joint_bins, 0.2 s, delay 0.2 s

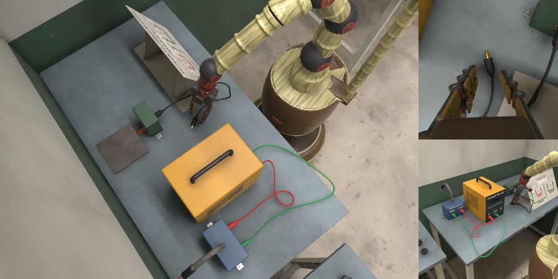R joints 27 -8 34 102 7 36 -44, 518 -224 880, 27 -6 -96, 21 -97 12, 44. Torso joints 38. Base. Camera 883 223 2136, -23 -25 -94, -66 75 -4

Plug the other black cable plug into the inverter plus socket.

128 128 128 128 128 128 128 85 128 128 128 128
